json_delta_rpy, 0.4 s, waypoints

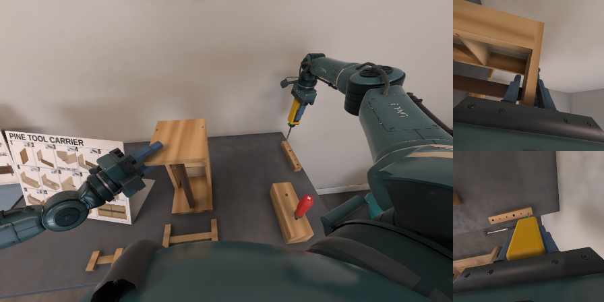R 532 -588 203, 0 0 -100, 94 -34 0, 42. L 451 -6 291, 41 -91 0, 0 0 100, 32. Base. Head -26 45. Camera 103 -36 592, 64 -31 -70, -44 -90 0

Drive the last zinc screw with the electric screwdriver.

{"right": {"position": {"x": -0.3, "y": 0.4, "z": -1.8}, "grip": 0.29}, "left": {"position": {"x": -0.3, "y": 0.3, "z": 0.2}}, "head": {"pan": 0.1, "tilt": 0.0}}
